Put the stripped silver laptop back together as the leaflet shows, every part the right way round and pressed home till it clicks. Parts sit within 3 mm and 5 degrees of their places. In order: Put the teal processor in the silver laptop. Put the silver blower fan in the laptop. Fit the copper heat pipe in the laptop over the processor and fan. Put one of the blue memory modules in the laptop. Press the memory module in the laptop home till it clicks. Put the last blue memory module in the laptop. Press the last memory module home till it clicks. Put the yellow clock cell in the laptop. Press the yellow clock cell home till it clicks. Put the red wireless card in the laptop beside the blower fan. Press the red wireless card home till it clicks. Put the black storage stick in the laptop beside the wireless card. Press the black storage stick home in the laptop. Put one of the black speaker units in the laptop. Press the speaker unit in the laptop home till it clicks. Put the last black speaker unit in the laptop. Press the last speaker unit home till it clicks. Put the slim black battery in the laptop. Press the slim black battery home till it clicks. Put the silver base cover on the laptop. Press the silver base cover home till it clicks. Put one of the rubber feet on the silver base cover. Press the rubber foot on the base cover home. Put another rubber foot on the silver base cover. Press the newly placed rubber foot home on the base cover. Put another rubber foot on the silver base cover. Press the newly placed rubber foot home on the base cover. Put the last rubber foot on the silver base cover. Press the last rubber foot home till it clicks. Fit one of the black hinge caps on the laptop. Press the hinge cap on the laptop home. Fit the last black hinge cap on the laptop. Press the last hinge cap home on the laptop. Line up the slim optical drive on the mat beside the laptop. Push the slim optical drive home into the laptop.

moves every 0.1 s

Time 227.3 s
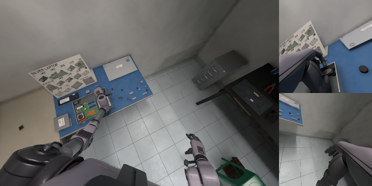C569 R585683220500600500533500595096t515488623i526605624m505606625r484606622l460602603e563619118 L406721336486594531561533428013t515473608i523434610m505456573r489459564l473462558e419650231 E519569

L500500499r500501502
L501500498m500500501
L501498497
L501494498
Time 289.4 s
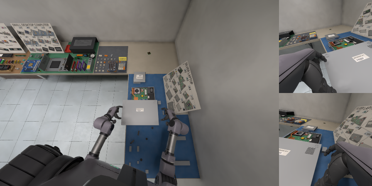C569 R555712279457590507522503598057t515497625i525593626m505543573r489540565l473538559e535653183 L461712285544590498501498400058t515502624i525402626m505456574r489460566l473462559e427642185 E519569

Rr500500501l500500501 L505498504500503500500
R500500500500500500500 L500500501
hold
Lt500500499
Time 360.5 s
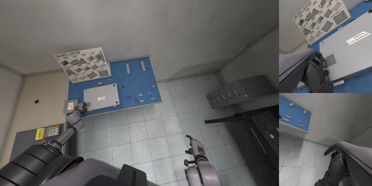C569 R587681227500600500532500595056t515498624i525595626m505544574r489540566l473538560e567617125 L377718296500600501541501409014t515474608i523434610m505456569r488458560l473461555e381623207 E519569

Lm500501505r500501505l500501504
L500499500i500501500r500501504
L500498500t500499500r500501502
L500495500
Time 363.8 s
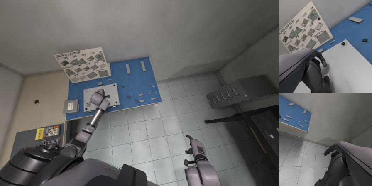C569 R587681227500600500532500595056t515498624i525595626m505544574r489540566l473538560e566618125 L421709327501600497541497409015t515475608i523432610m505457574r489460566l473462559e415647224 E519569

L549500540502501501500
L550499541503501501500
L551499541
L550500540502500500500
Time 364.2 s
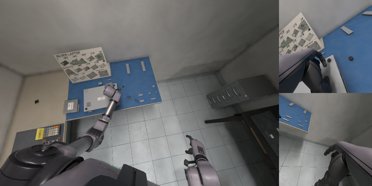C569 R587681227500600500532500595056t515498624i525595626m505544574r489540566l473538560e566617125 L439709342500600499540499408015t515475608i523432610m505457574r489460566l473462559e437650239 E519569

L548501539503500500500
L543504535
L530511524
L517517513501500500500
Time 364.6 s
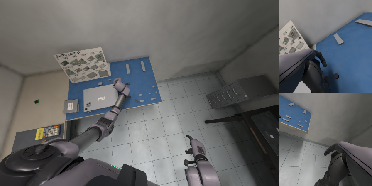C569 R587681227500600500532500595056t515498624i525595626m505544574r489540566l473538560e566617125 L457711356500600502540502408015t515475608i523432610m505457574r489460566l473462559e451646254 E519569

L506514504
hold
hold
L499500500
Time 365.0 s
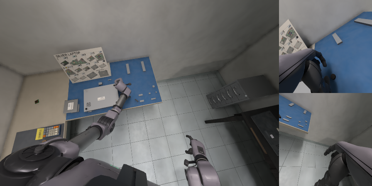C569 R587681227500600500532500595056t515498624i525595626m505544574r489540566l473538560e566617125 L458714357500600502540502408015t515475608i523432610m505457574r489460566l473462559e453645256 E519569

L500502500
L500511499
L500519499500501501500
L500522499
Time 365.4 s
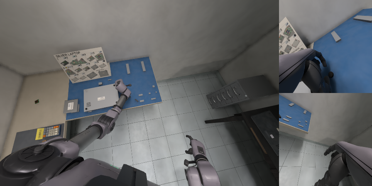C569 R587681227500600500532500595056t515498624i525595626m505544574r489540566l473538560e567617125 L458720357499600502539502408015t515475608i523432610m505457574r489460566l473462559e453644258 E519569

L501518500
L500515500
L500509500
L500504500
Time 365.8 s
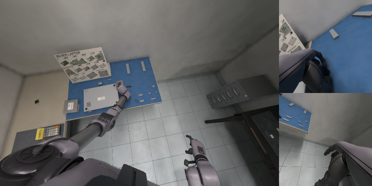C569 R587681227500600500532500595056t515498624i525595626m505544574r489540566l473538560e566617125 L459725357499600502539503408015t515475608i523432610m505457574r489460566l473462559e454643261 E519569

L500502500
hold
hold
Li500502500
Lt500496500i499505500
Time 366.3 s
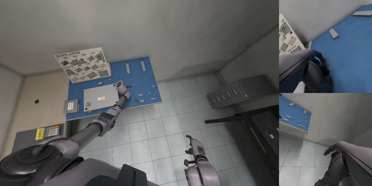C569 R587681227500600500532500595056t515498624i525595626m505544574r489540566l473538560e567617125 L459725357499600502539503408014t515475608i523434610m505457574r489460566l473462559e454642261 E519569

hold
Lt500496500i499505500
Li499505500
Lt500498500i499505500
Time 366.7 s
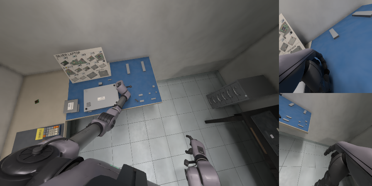C569 R587681227500600500532500595056t515498624i525595626m505544574r489540566l473538560e567617125 L459725357499600502539503408007t515470608i522440610m505457574r489460566l473462559e454642261 E519569

Lt500498500i499505500
Lt500497500i499506500
Lt500500499i500502498
Lt501497498i500503497m500500499r500500499l500500499
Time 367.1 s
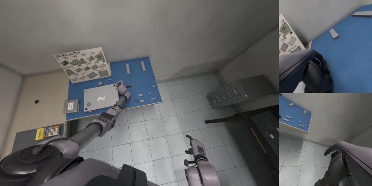C569 R587681227500600500532500595056t515498624i525595626m505544574r489540566l473538560e567617125 L459725357499600502539503408005t515470609i522444611m505457574r489460566l473462559e454642261 E519569

Lt501494497i500505496m500500497r500500497l500500497
hold
L500499500t501492498i499507497m500500497r500500497l500500498
L500497500m500500497r500500497l500500498
